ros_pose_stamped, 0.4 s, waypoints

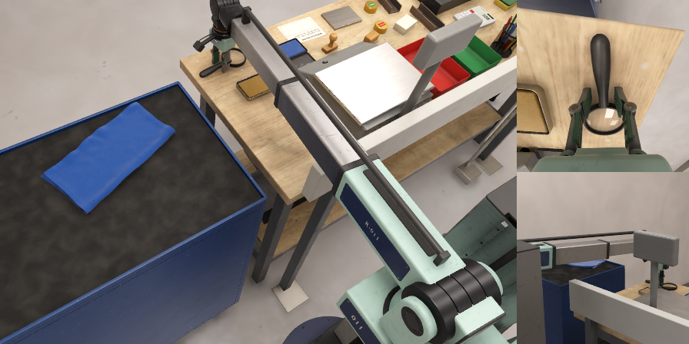R -47 -968 15, 0 0 -100, 18 -98 0, 38. Base. Camera 580 -17 1117, -38 -40 -83, -83 54 12
pose: {position: {x: -0.0473, y: -0.9681, z: 0.0146}, orientation: {x: -0.996, y: -0.089, z: 0.000, w: 0.000}}
gripper: {position: 0.0380}
base: {forward: 0.0000, left: 0.0000, turn_left: 0.000}

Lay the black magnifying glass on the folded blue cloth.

pose: {position: {x: -0.0473, y: -0.9673, z: 0.0155}, orientation: {x: -0.996, y: -0.089, z: 0.000, w: 0.000}}
gripper: {position: 0.0210}
base: {forward: 0.0001, left: 0.0000, turn_left: 0.000}
